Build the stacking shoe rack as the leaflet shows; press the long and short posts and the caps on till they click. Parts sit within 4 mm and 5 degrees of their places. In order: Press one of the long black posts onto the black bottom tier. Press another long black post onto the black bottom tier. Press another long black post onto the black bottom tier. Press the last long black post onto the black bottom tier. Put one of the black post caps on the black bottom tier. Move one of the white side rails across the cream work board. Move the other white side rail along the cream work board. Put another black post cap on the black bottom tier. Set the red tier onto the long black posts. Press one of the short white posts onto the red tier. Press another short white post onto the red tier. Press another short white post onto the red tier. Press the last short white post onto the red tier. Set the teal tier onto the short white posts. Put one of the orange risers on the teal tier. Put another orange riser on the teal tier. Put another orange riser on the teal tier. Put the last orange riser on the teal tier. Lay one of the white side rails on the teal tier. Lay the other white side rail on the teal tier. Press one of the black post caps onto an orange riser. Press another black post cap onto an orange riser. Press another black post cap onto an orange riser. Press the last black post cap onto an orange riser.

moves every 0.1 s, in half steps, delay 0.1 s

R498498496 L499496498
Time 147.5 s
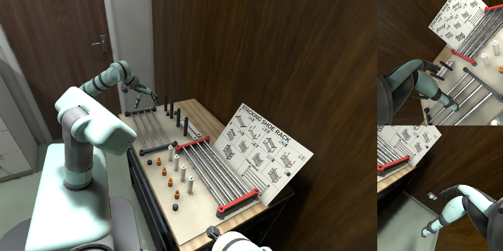C537 R550634293502600503593496537081t513490603i520589604m505589605e493598218 L459628460499600501408499461080t513510603i520411604m505411605e375627453

hold
Li501500500
L497498499m501500500
Li502500500m502500500
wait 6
Ri501500500
Rm501500500
Ri502500500m502500500
hold
hold
hold
hold
hold
R496492497 L496492497
R494478497e499486498 L495478496e492476497
R494462497501500497500e485450501 L495462496501500497500e486452494
R495450494e468412508 L494452497e485438492
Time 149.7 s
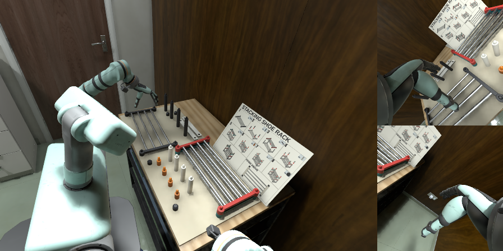C537 R550630294503600503593496537081t513490603i520589604m505589605e491593218 L459625460499600501408500461080t513510603i520411604m505411605e374622453

R493444495e464398517 L492446497e491436496
R495444498e467402519 L497444499e495438498
R499454498e475416517 L501454502e495442498
R502458499e480424517 L502456499e494446497
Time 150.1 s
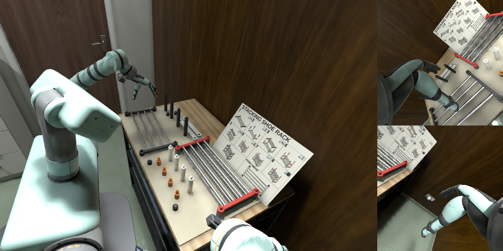C537 R549619293504600504593495537081t513490603i520589604m505589605e484572222 L458613460500600501408500462080t513510603i520411604m505411605e372609452

R501462497e485432515 L501460497e495452498
R499460498e487434514 L499460498e495452498
R499458498e488434515 L497458499e494448497
R499458498e490438516 L497458499e496448497
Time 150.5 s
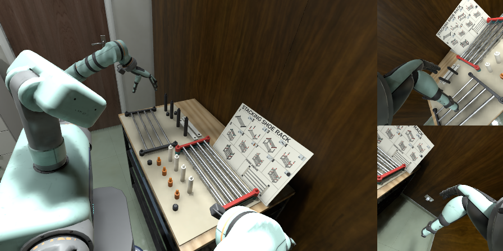C537 R549610293503600504593496537081t513490603i520589604m505589605e481557225 L459605460500600501408500461080t513510603i520411604m505411605e370597451

R500460500e492440515 L499460498500500500500e497452499
R502466499e495440516 L502464499e497454499
R502476499501500502500e497448515 L502474499500500500500e497462499
Re499472512 L502488499
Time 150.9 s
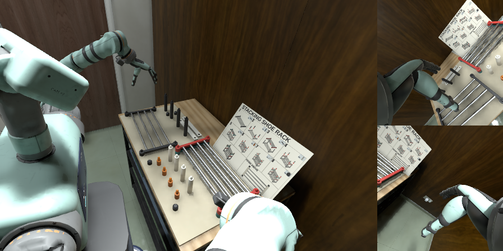C537 R550602293503600504593496537081t513490603i520589604m505589605e480544228 L459597460500600501408500461080t513510603i520411604m505411605e370587451

R499498498
L499496498500500500500
hold
hold
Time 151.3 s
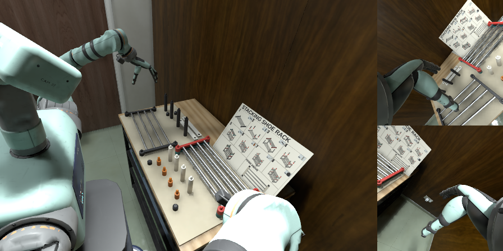C537 R550603294502600504593496537081t513490603i520589604m505589605e480544229 L459597460499600501408499461080t513510603i520411604m505411605e370587451

hold
B500504500
B500511501
B500518503
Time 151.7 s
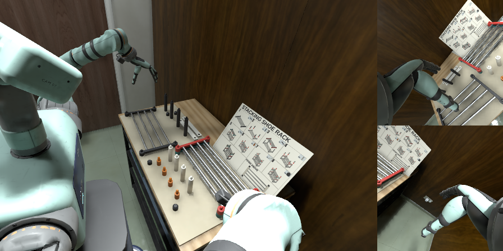C537 R550603294502600504593496537081t513490603i520589604m505589605e479544231 L459596460499600501408500461080t513510603i520411604m505411605e369587453

B500526504
B500534505
B500542506
B499548506
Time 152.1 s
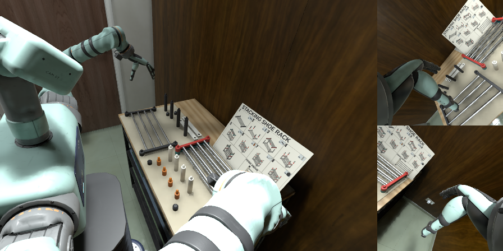C537 R545603308502600504592496538081t513490603i520589604m505589605e475543245 L452596473499600501408500460080t513510603i520411604m505411605e361587466

B499553507
B500558508
B500563508
B499566509
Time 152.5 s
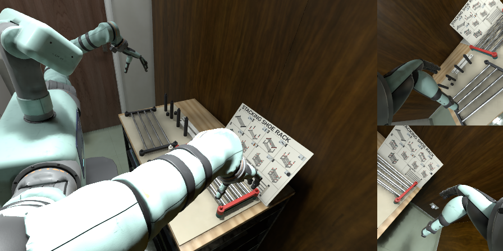C537 R536602333502600504591496540081t513490603i520589604m505589605e467544270 L439596496499600501409500458080t513510603i520411604m505411605e348587488

B499568509
B499570509
B499571510
B499570510
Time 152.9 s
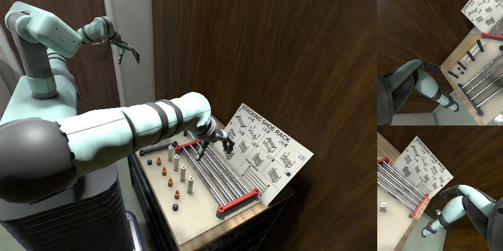C537 R524602365502600504590496543081t513490603i520589604m505589605e456544299 L423597525499600501410500456080t513510603i520411604m505411605e332587514

B500567509
B500566509
R502500495500500500500 B499563508
L500496496 B499558508
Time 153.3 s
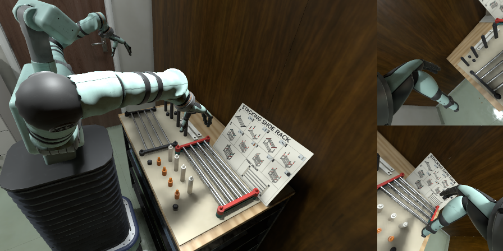C537 R511602395502600504589496545081t513490603i520589604m505589605e446544327 L406597553499600501412499453080t513510603i520411604m505411605e315587538

B500553507
B500547506
B500540506
B500533505
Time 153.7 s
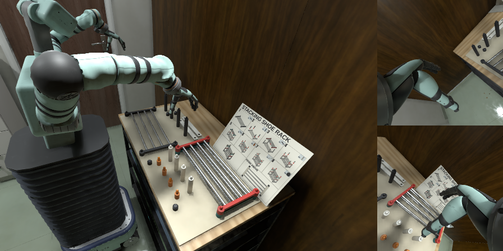C537 R501602418502600504588496547081t513490603i520589604m505589605e438544347 L392597573499600501413500451080t513510603i520411604m505411605e303587555

B500526503
B499518502
B500510501
hold
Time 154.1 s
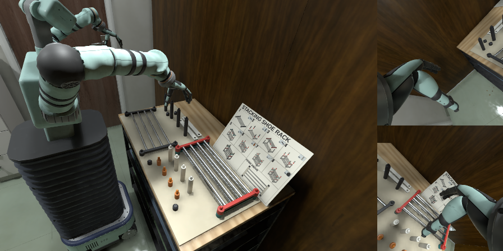C537 R496602428502600504588496548081t513490603i520589604m505589605e434544355 L386597583499600501413500450080t513510603i520411604m505411605e298587562

hold
hold
hold
hold
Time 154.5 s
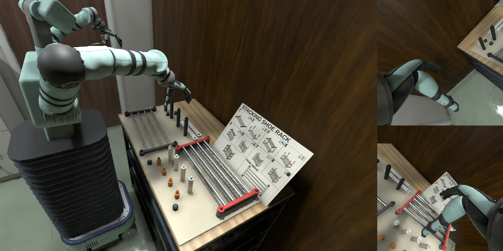C537 R497603428502600504588496548081t513490603i520589604m505589605e434543355 L386597582499600501413500450080t513510603i520411604m505411605e298587562

hold
hold
hold
hold
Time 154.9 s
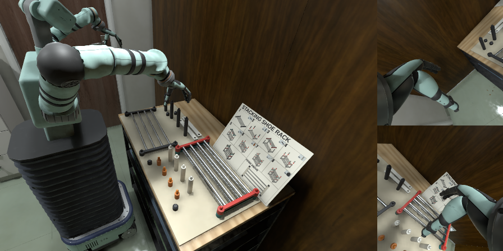C537 R496602428502600504588496548081t513490603i520589604m505589605e434543355 L386597582499600501413500450080t513510603i520411604m505411605e298587562

hold
L500500500499500498500
L502506504496498497500
L506512508493498495500e507514505
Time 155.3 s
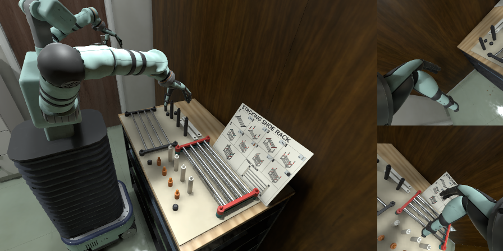C537 R496602428502600504588496548081t513490603i520589604m505589605e434543355 L386597583500600500413500450080t513510603i520411604m505411605e298587562

L511518512490498494500e506528508
L519526515488498490500e512532510
L526534516486498490500e515540512
Re500498500 L536538513483498489500e524542515
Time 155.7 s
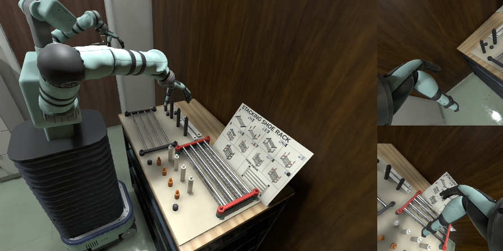C537 R496602428502600504588496548081t513490603i520589604m505589605e434544355 L390603586505600492414500449080t513510603i520411604m505411605e301594565

L547546512482500487500e531546516
L559552505482504487500e539546518
L571556497481506490500e551550521
L586558487481508490500e563550521
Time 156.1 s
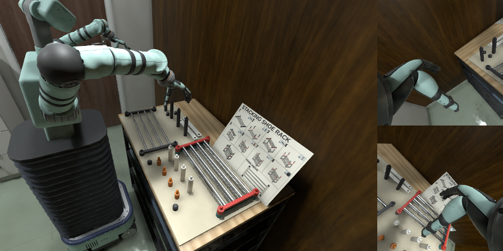C537 R496602428502600504588496548081t513490603i520589604m505589605e434544355 L402614588513596477413500450080t513510603i520411604m505411605e310604569

L600558475484510490500
L608556461486514491500e583536520
L614552447490516494500e588524517
L615548435495518496500e595516514
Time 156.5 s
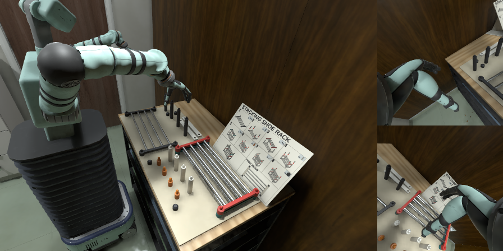C537 R496602428502600504588496548081t513490603i520589604m505589605e434544355 L425628581515592464409498459080t513510603i520411604m505411605e328610574

L613540427501522497500e599504509
L606536422506522499500e602490505
L599530421512522501500e599478500
L587526425516522501500e597468495
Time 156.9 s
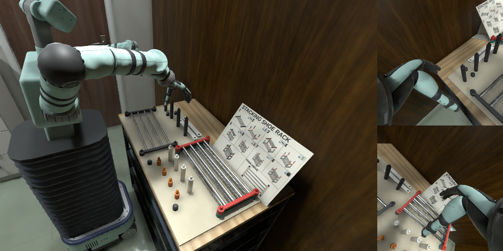C537 R496602428502600504588496548081t513490603i520589604m505589605e434543355 L449637565508593464403498474080t513510603i520411604m505411605e350608575

L576520433521522501500e588460490
L563514444523520501500e581454487
L552510457525518500500e573452484
L543504471525514500500e559452483
